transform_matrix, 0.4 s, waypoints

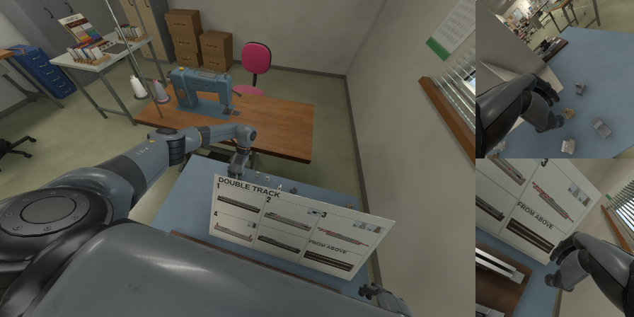R 155 -355 129, 0 0 -100, 100 -9 0, 29, tips 17 24 123, 26 69 125, 6 70 124, -13 40 66. L 488 146 64, 0 0 -100, 100 -6 0, 29, tips 17 -24 123, 26 -70 124, 6 -70 124, -13 -40 67. Base. Camera 120 21 744, 56 17 -81, 29 -96 0
right matrix: 0.092 0.996 -0.005 0.155 0.996 -0.092 0.001 -0.355 0.000 -0.005 -1.000 0.129; gripper: 0.029; thumb: 0.017 0.024 0.123; index: 0.026 0.069 0.125; middle: 0.006 0.070 0.124; ring: -0.013 0.040 0.066
left matrix: 0.063 0.998 -0.002 0.488 0.998 -0.063 0.004 0.146 0.004 -0.003 -1.000 0.064; gripper: 0.029; thumb: 0.017 -0.024 0.123; index: 0.026 -0.070 0.124; middle: 0.006 -0.070 0.124; ring: -0.013 -0.040 0.067
base: 0.000 0.000 0.000

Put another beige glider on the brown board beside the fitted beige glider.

right gripper: 0.030; index: 0.025 0.069 0.125
left matrix: 0.057 0.998 -0.002 0.489 0.998 -0.057 0.004 0.153 0.004 -0.002 -1.000 0.030; thumb: 0.017 -0.025 0.123; index: 0.025 -0.070 0.124
